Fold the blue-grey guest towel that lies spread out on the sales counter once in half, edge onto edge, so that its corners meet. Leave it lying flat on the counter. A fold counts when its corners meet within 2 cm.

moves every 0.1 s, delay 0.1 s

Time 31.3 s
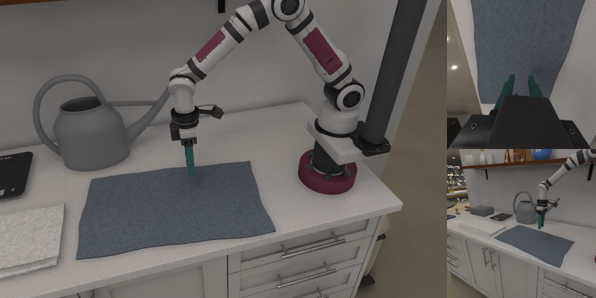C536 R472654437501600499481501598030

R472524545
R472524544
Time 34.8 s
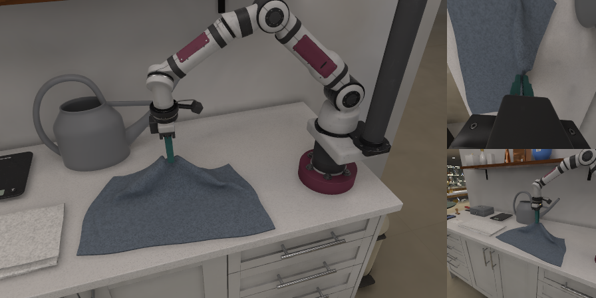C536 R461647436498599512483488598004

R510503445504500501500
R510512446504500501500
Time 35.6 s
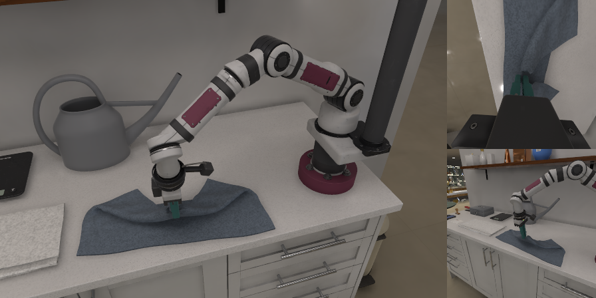C536 R467663400497597524484475596004

R501527492
R500513496
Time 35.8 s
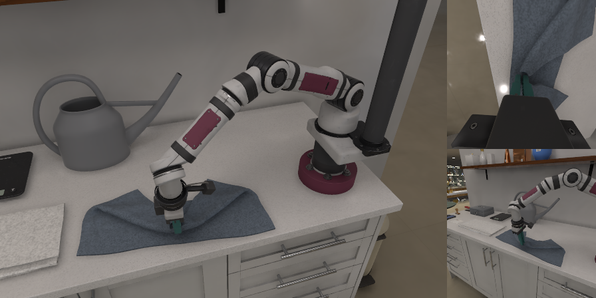C536 R468672397496597526484474595004

hold
hold
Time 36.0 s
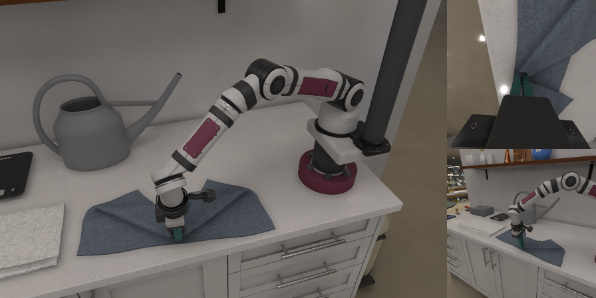C536 R468675396496597525484474595004

R500500500500500500524
hold
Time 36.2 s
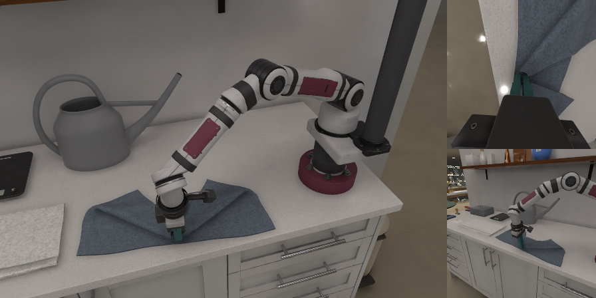C536 R468675396496597525484475595004

hold
hold
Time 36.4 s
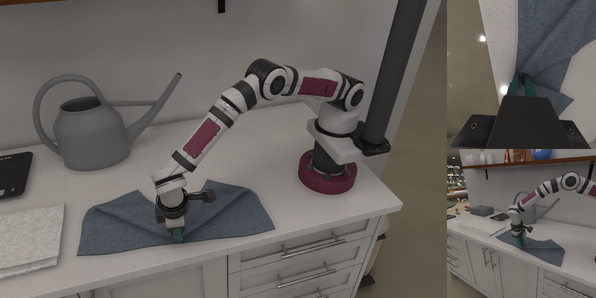C536 R468675396496597525484475595020

hold
R502492503500497500500
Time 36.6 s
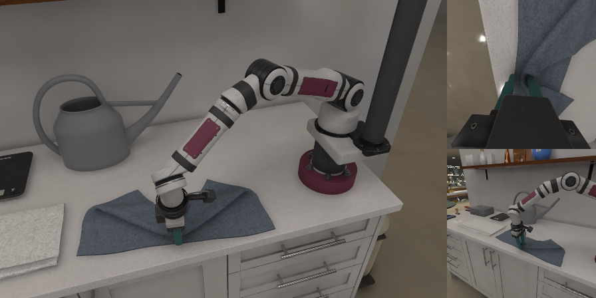C536 R468675396496597525484475595028

R506478508499494500500
R509469516497490499500
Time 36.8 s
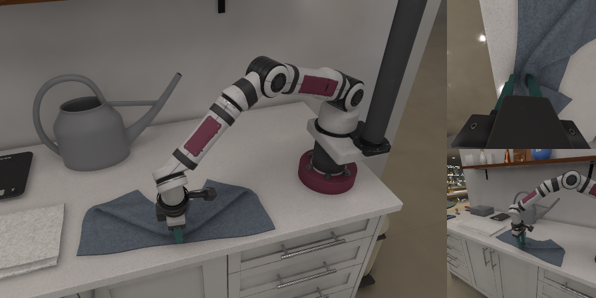C536 R468673397495597525481475595028

R511468525496487498500
R512473532496484498500
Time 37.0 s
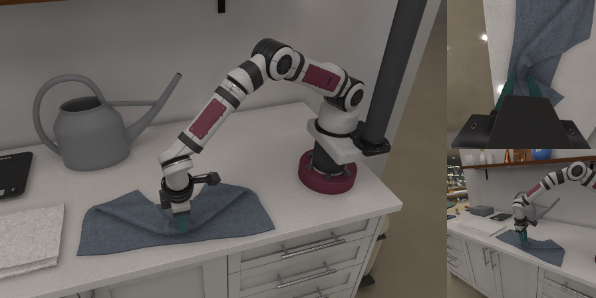C536 R471664402493598520471478593028

R513479535496483497500
R513486536496483497500
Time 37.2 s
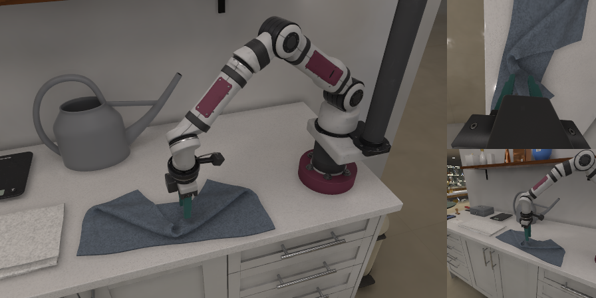C536 R474660409492598516459482590028

R512491535496483497500
R512496535497483496500
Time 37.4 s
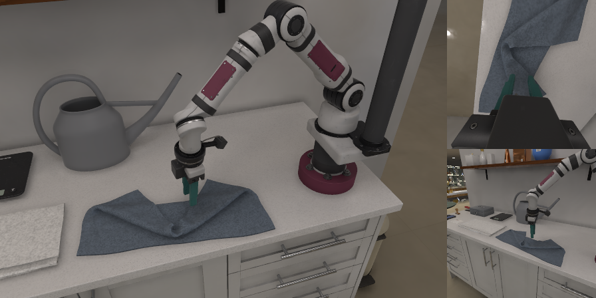C536 R475658414492599513451485586028

R512499534497484496500
R512503534497484496500
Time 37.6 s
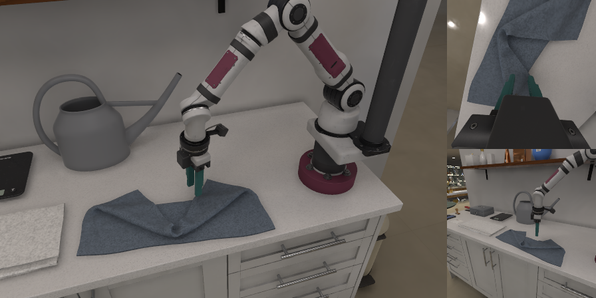C536 R478657422493599509441489580028

R512505534497483496500
R512509536497483496500
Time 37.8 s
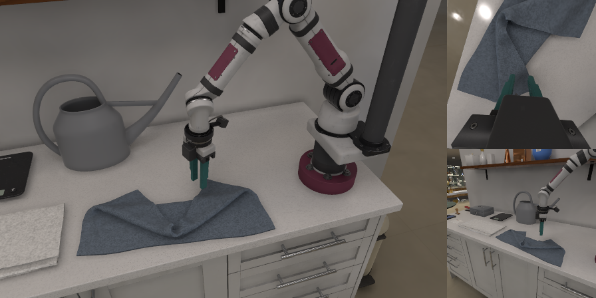C536 R481658430495600504429493570028

R513514538497483496500
R512518536498486496500
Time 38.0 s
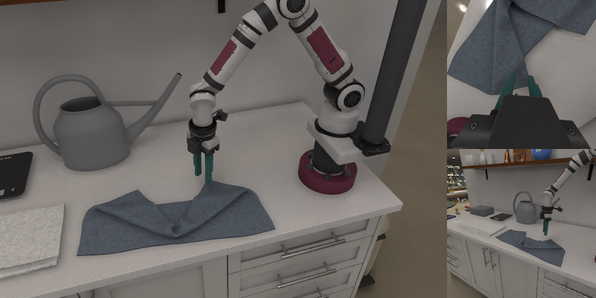C536 R484661438497600501421497561028

R511520531499489497500
R508515522500494498500
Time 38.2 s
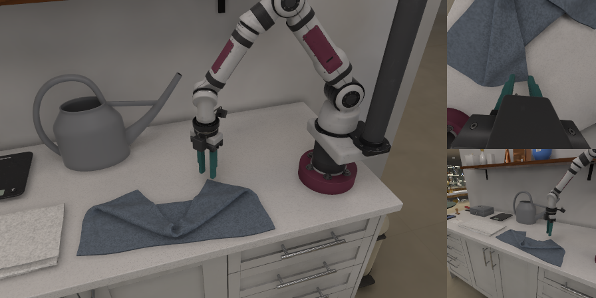C536 R485664443499600500417499556028

R504507510
hold
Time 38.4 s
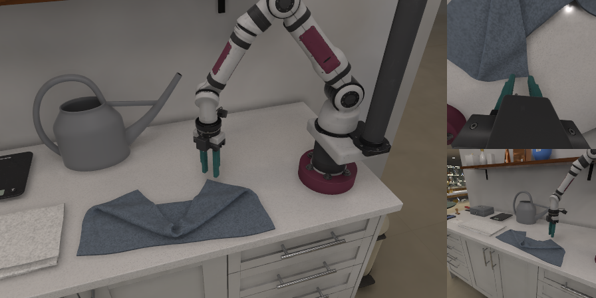C536 R487667447500600499415500553028

hold
R500512501500499500500
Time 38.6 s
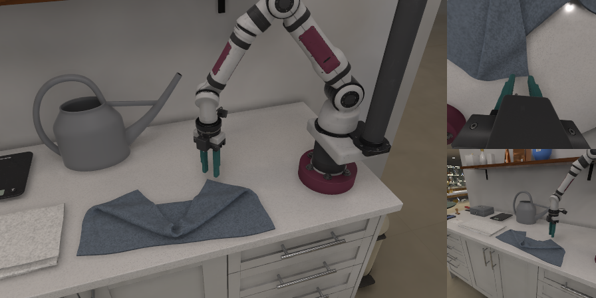C536 R487667447500600500415500553028

R501523501500498500500
R501527501500498500500
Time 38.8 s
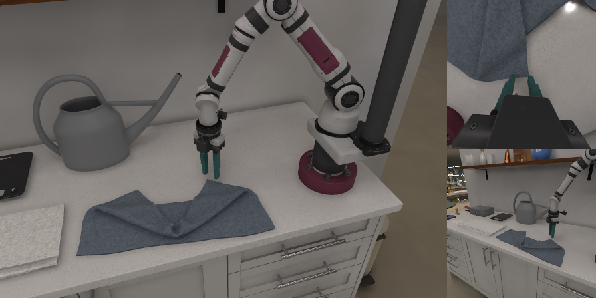C536 R487670447500600500415501552028

R502523501500498500490
R503514500
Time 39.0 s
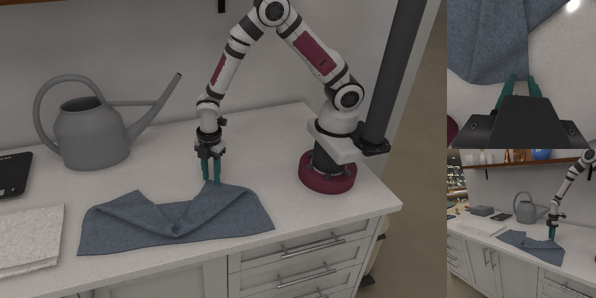C536 R487677448501600500414501550028

R504505498500499501481
R506502497
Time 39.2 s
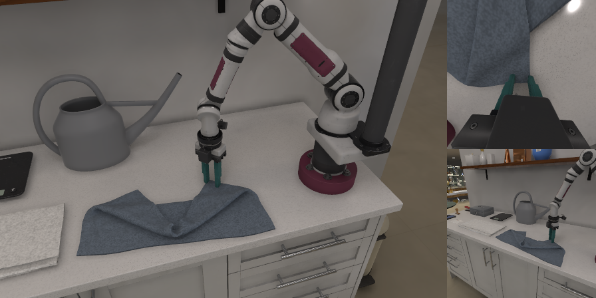C536 R488678447500600500413501550022

R506502497501500500493
hold
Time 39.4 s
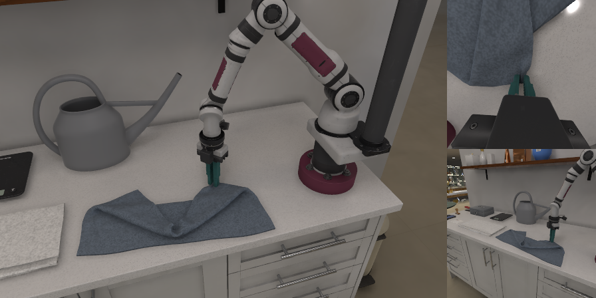C536 R489678447500600500413500550007

hold
hold
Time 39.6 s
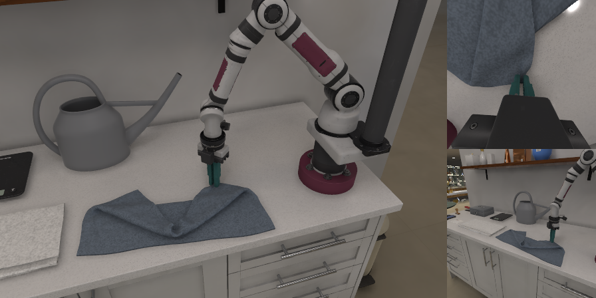C536 R489678446500600500413500550007

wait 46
R501500500
R503486498500502500500
R506470495500504501500
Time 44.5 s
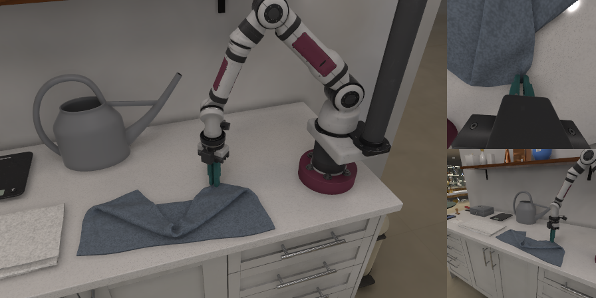C536 R490676446500600500414500551006

R510459490501508502500
R515456485502512502500
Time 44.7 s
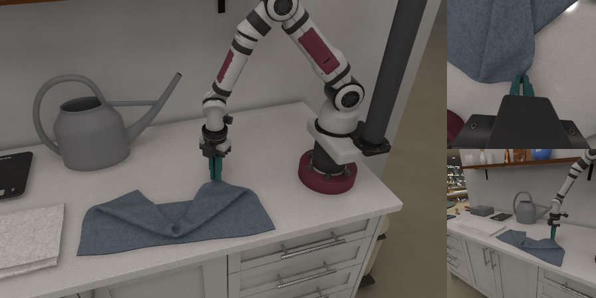C536 R491669445498600501415498553006

R521459478503514503500
R526465473503515503500
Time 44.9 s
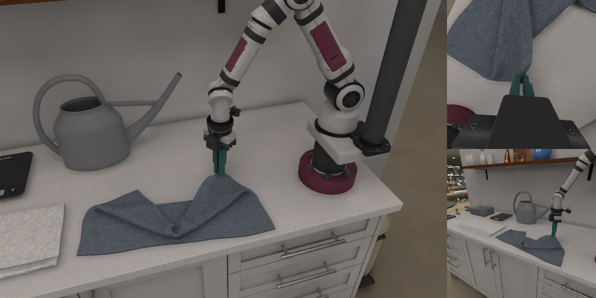C536 R494660442496600503421495561006

R531475469503515502495
R534485466502515502500
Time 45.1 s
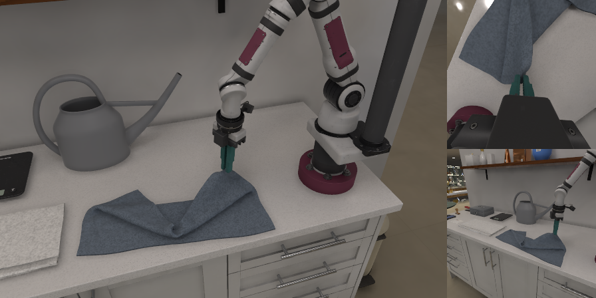C536 R500654436494600506428491569006

R536496464502515502500
R536506464503516502500
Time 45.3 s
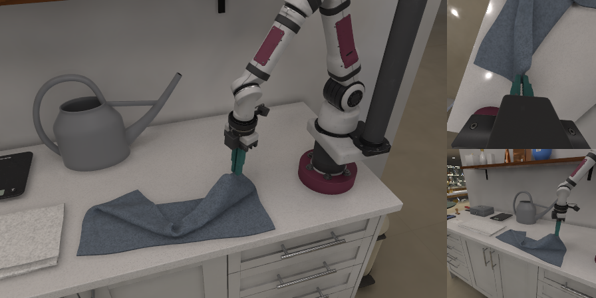C536 R507651428492599509436488576004

R534518466503516501500
R531527469503515501500
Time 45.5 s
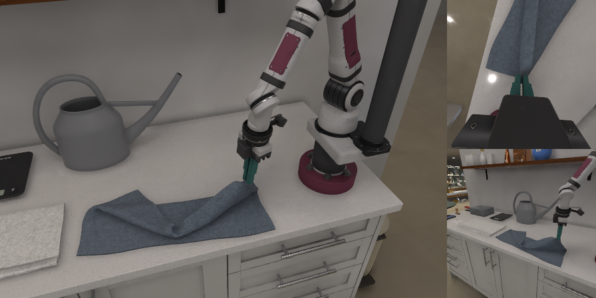C536 R514653421491599513445484582004

R526536474502514501500
R521541479502513501500
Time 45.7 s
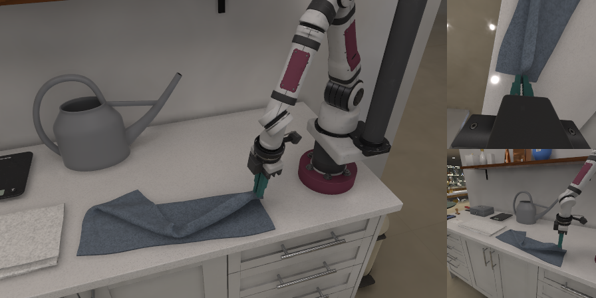C536 R520660415491598517454481587004

R514539486501510500500
R509532491500506500500
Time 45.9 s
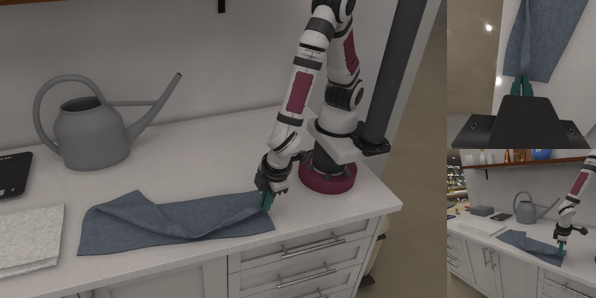C536 R524668411492598520462478590004

R504519495
hold
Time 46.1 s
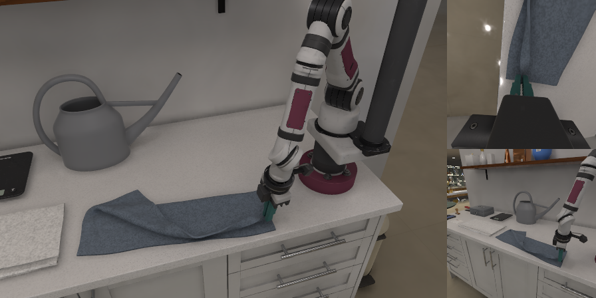C536 R525675409493598520465479591004

R500500500499500500500
hold
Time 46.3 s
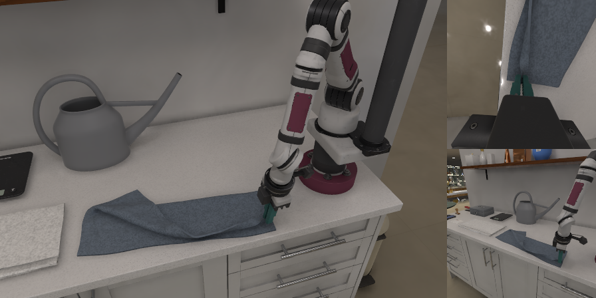C536 R525675409493598519465479591004

hold
R500501500500500500524
hold
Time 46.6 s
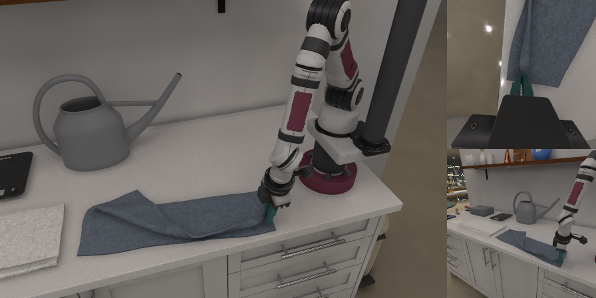C536 R525675409493598519465479591004

hold
hold
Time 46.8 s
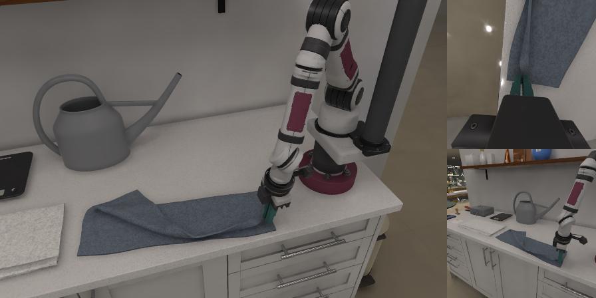C536 R525675409493598519464479591015

hold
hold
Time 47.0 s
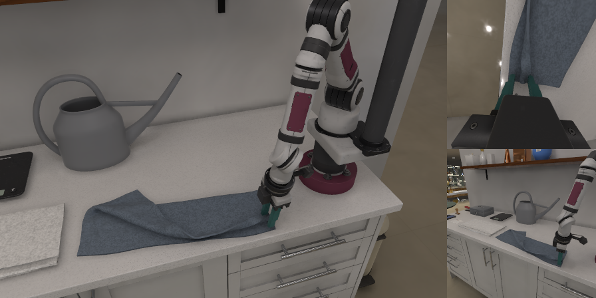C536 R525675409493598519465479591028

R499498500500501500500
R490487501499504500500
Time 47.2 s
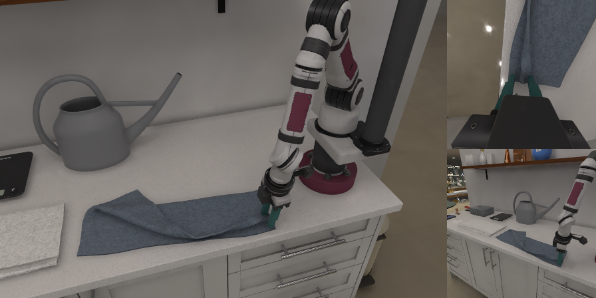C536 R525675409493598519465479591028

R478476502498508500500
R466472505498511501500
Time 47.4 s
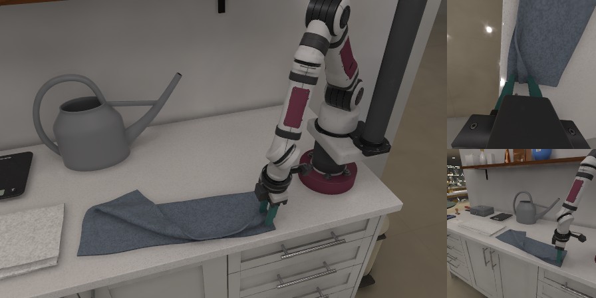C536 R523672410493598518468480593028

R458474509498514501500
R453478512497515502500
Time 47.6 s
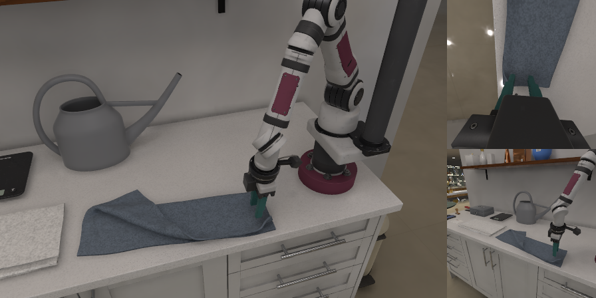C536 R515666411495598517476482595028

R451482513497516502500
R450486514498517502500
